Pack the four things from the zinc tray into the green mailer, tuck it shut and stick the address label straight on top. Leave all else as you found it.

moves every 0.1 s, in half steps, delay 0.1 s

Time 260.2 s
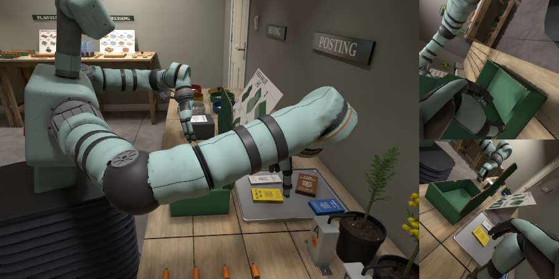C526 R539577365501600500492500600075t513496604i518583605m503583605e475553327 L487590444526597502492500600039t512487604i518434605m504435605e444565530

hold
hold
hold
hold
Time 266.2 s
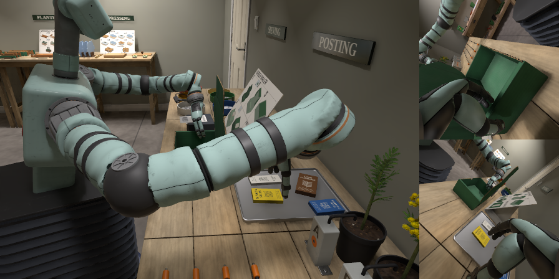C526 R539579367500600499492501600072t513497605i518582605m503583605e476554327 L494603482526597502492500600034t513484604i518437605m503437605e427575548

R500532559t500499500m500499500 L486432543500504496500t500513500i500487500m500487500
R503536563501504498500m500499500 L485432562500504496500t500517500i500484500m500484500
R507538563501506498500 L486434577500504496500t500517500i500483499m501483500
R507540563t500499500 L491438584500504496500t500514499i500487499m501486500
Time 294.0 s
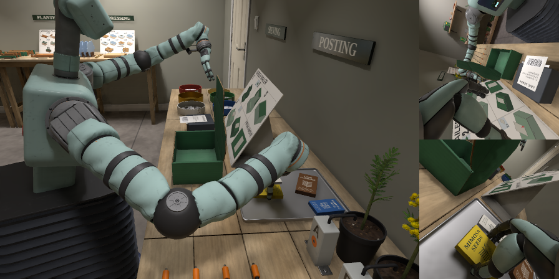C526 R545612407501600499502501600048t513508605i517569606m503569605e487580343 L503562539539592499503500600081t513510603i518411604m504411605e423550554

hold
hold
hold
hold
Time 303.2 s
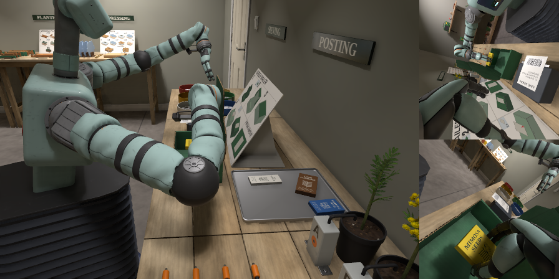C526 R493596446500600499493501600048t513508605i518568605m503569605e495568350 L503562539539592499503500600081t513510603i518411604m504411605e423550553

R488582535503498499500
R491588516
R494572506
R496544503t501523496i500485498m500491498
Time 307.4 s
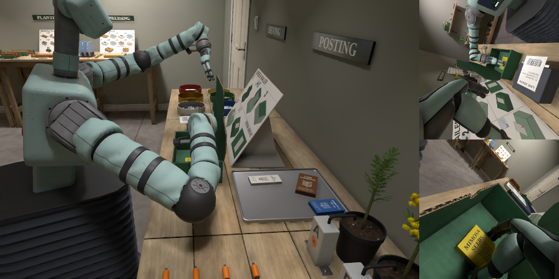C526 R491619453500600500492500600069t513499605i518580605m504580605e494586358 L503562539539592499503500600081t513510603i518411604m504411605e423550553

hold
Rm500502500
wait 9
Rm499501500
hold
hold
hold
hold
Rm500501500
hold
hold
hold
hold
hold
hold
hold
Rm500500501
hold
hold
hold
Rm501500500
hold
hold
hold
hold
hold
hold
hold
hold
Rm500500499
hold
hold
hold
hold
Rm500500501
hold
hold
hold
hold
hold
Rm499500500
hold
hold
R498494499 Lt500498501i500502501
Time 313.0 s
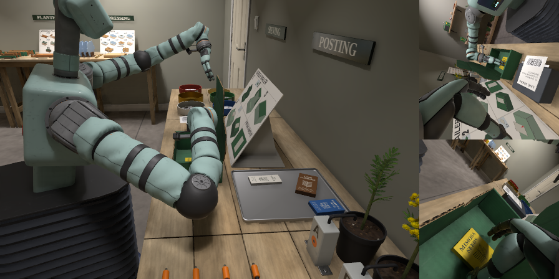C526 R491612452500600499492501600073t513497605i518582605m503582605e495583357 L503562539539592499503500600077t512506604i518418605m504415605e423550553

R497414446i500504500 Lt500491502i500507501m500503500
R499430429500500500500t500498500 Lt500499500i500500501m499500500
R505458410m500501500 Lt500496501i500503501m500503500
R513482396 Lt500504499i500496499m500501500
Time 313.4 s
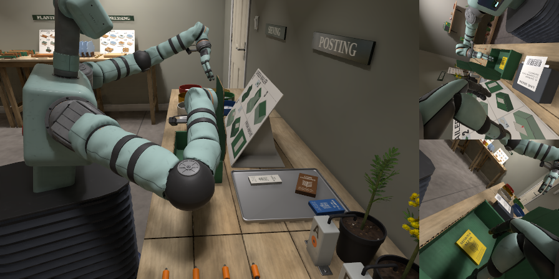C526 R492596439501600500492500600080t513491604i518586605m504587605e493568346 L503562539539592499503500600070t513500606i518420606m503417605e423550554

R515494397e422442413 Lt500499500i500501500
R515496406e424440430 Lt500494500i500504500m500503500
R512496414e429454446 Lt500503499i500498500m500499500e504498497
R510496419e441508457 Lt500505499i500496499m500499500e504500497
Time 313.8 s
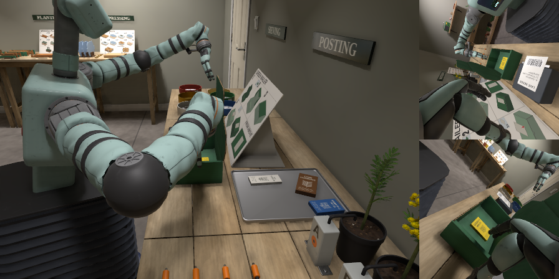C526 R495594417501600500492500600080t513491604i518586605m504588605e475554327 L503562538539592499503500600065t513498606i518422606m503419605e423549553

R510498422e452552463
R519496415
R525498407498502499500
R546502423496506498500
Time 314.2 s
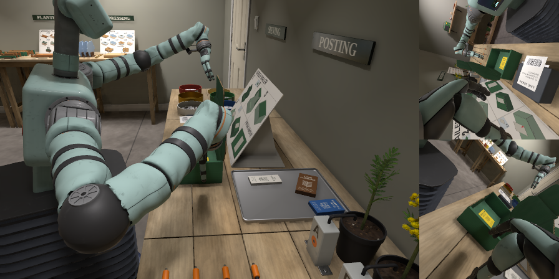C526 R499594400501600501492499600080t513491604i518586605m504588605e463562319 L503562539539592499503500600074t513504605i518417605m503418605e423549553

R571506452496512495500
R589508473497514494500
R599508485497516494500
R599510501497518494500
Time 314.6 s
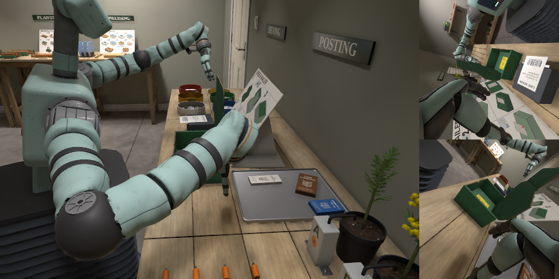C526 R515596390503600500501500600080t513491604i518586605m504588605e462564318 L503562539539592499503500600074t513504605i518417605m503418605e423549553

R596510520498518492500
R594510537499518490500e568518550
R595512551499518490500
R598512559499518490500
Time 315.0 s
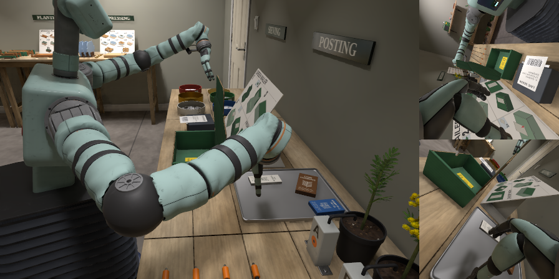C526 R537599395507600497514502599080t513491604i518586605m504588605e474562326 L503562539539592499503500600074t513504605i518417605m503418605e423549553

R597508561499518490500
R592506561499518490500
R589508559499518488500
R587510558499518488500
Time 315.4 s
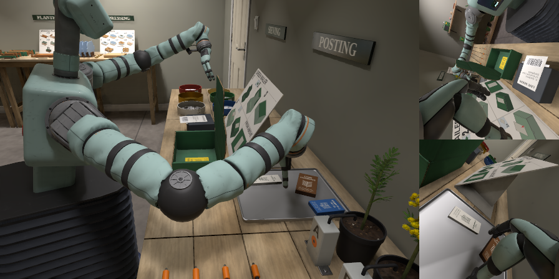C526 R558602408510599495526502596080t513491604i518586605m504588605e490571343 L503562539539592499503500600074t513504605i518417605m503418605e423549554

R586512555499518490500
R573512551498514492500
R553510540499512493500
R530504525
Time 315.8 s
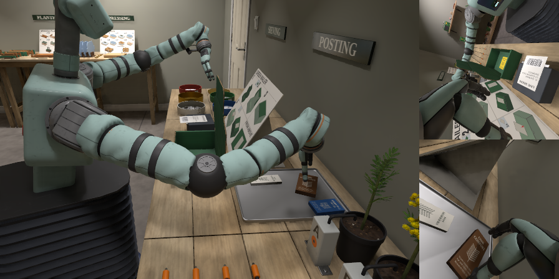C526 R576605419514599493537501593080t513491604i518586605m504588605e499573363 L503562539539592499503500600074t513504605i518417605m503418605e423549554

R509500509
hold
hold
hold
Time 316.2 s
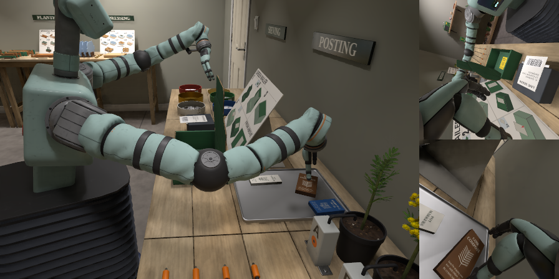C526 R579605421516599493539500592080t513491604i518586605m504588605e501573368 L503562539539592499503500600074t513504605i518417605m503418605e423549554

Rt500499500i500504499
Rt500492497i500511496m500506498
R497496501t498485493i500515492m500514493
Rt500482488i500517489m500516491
Rt499485489i500516488m500515489
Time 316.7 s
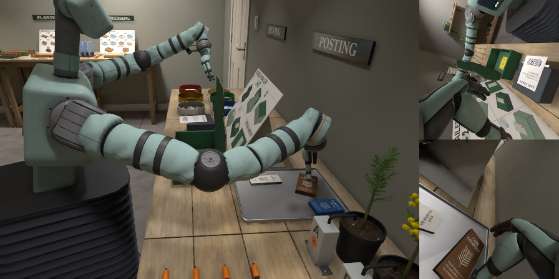C526 R579605421516598493539500592080t512484601i518595601m504594603e501573368 L503562539539592499503500600074t513504605i518417605m503418605e423549554

Rt499492492i500510492
Rt499496496i500504496m500506495
hold
Rt502500500i500497502m500499501
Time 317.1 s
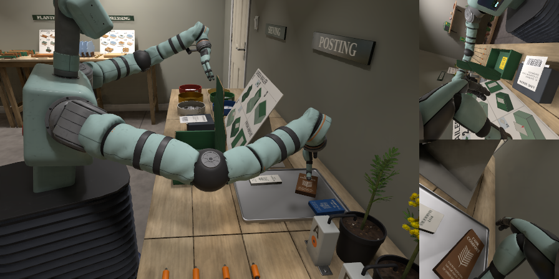C526 R579605421516598493539500592080t511470590i518610590m504609592e501573368 L503562539539592499503500600074t513504605i518417605m503418605e423549554

R496500498t502503503i500499501m500499500
R497504496t501504503i500496503m500498501
R497508496t500502502m500497503
R495512497t500502501i500497502m500499501
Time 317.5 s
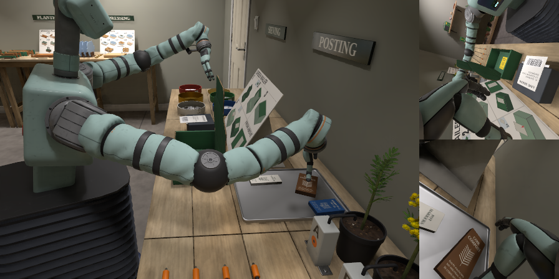C526 R579607420516598493539500592080t513472592i518607592m504608592e501574368 L503562539539592499503500600074t513504605i518417605m503418605e423549554

R494528499t500498498i500499500
R495546502t500501500i500499501m500499500
R496546500t500507504i500495503m500496502
R496534498t500513508i500490505m500494503
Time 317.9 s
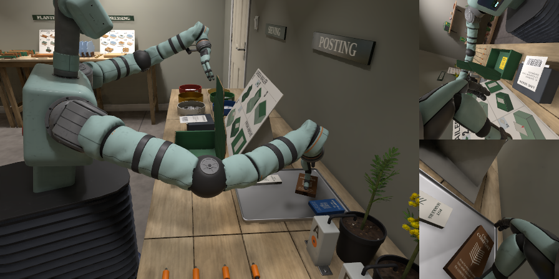C526 R579615420516599493539500592080t513472592i518605594m504606594e500577368 L503562539539592499503500600074t513504605i518417605m503418605e423549554

R498518499t500499500i500501499m500500501
Rt500494497
Rt500494496
R496496500t500498499i500502500m500499501
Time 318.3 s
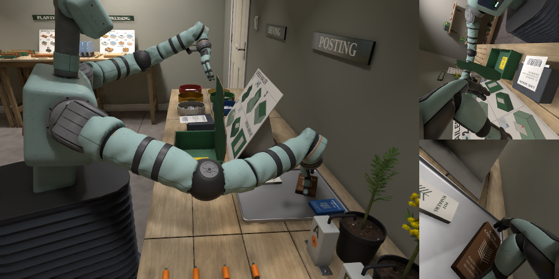C526 R579619420516598493539500592080t513474594i518604594m504605595e500580368 L503562539539592499503500600074t513504605i518417605m503418605e423549554

Rt500505504i500495505m500493505
Rt500511507i500489508m500488508
Rt500510506i500486509m500488508
Rt500508504i500491505m500495503
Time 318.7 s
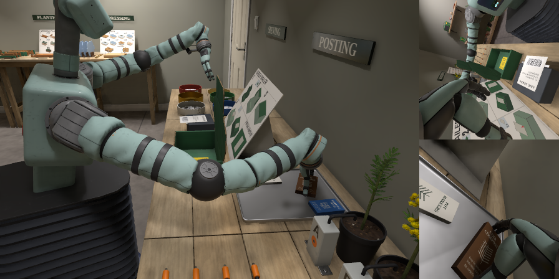C526 R579619420516598493539500592080t513481599i518598600m504597602e499580368 L503562539539592499503500600074t513504605i518417605m503418605e423549554

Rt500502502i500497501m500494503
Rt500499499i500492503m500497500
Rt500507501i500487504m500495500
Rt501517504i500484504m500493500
